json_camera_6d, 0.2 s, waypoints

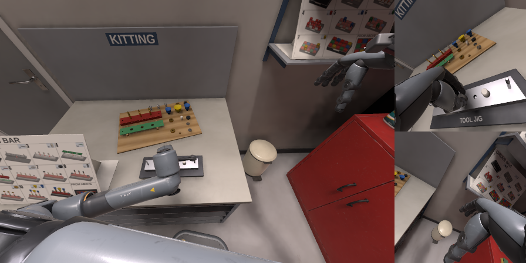R 372 -107 395, 0 64 77, 18 -75 63, 96, tips 17 -13 122, 29 106 123, 6 107 125, -18 107 121. L -118 138 654, 0 64 77, 37 71 -59, 7, tips 17 -36 124, 25 -60 124, 6 -60 125, -13 -42 56. Base. Head 10 50. Camera 1500, 0 -64 -77
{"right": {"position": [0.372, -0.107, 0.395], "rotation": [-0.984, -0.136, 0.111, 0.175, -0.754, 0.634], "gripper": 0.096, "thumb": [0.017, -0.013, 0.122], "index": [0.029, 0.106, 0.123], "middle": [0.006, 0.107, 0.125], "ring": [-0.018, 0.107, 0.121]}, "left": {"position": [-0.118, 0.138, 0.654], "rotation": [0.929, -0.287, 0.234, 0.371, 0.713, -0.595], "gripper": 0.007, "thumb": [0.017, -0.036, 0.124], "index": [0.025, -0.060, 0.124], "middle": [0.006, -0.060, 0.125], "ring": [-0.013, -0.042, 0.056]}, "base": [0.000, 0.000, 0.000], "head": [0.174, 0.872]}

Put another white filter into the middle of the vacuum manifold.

{"right": {"position": [0.372, -0.107, 0.395], "rotation": [-0.985, -0.136, 0.111, 0.175, -0.754, 0.633], "gripper": 0.096, "thumb": [0.017, -0.013, 0.122], "index": [0.029, 0.106, 0.124], "middle": [0.006, 0.107, 0.125], "ring": [-0.018, 0.107, 0.121]}, "left": {"position": [-0.118, 0.140, 0.656], "rotation": [0.929, -0.287, 0.235, 0.371, 0.713, -0.595], "gripper": 0.000, "thumb": [0.018, -0.047, 0.121], "index": [0.025, -0.054, 0.123], "middle": [0.006, -0.055, 0.123], "ring": [-0.013, -0.042, 0.056]}, "base": [0.000, 0.000, 0.000], "head": [0.174, 0.872]}
